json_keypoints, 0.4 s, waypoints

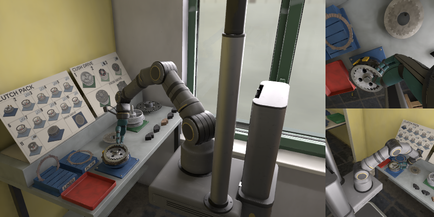R 461 -50 91, -35 85 -39, 15 -36 -92, 13, tips 13 27 105, 21 52 105, 6 52 105. Base. Camera -181 780 744, 40 -81 -42, -90 -43 -2
{"arm": {"points": [503.1, -152.4, 138.2, 458.6, -44.5, 105.9, 463.5, -56.4, 75.8], "thumb": [12.6, 26.6, 104.8], "index": [20.5, 52.0, 105.0], "middle": [5.8, 51.9, 105.3]}, "base": [0.0, 0.0, 0.000]}

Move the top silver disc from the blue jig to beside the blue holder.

{"arm": {"points": [505.0, -155.7, 138.2, 460.5, -47.9, 105.7, 465.3, -59.6, 76.1], "thumb": [12.7, 27.1, 104.8], "index": [20.2, 52.2, 105.6], "middle": [5.8, 51.8, 105.2]}, "base": [0.0, 0.0, -0.001]}
